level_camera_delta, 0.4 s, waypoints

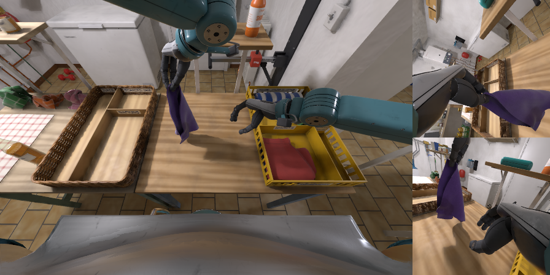R 111 379 297, -49 87 -10, -39 -12 91, 40, tips 15 20 124, 21 74 126, 4 74 125. L -101 258 352, -32 94 -15, 61 9 -78, 0, tips 13 -39 125, 21 -51 126, 4 -50 127. Base. Head 0 57. Camera 582, 0 84 54, 100 0 0

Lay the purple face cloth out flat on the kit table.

R480504486507479485501t500500500i500500500m500500500 L500506500500500500500t503480493i499511495m501507496 B500499500
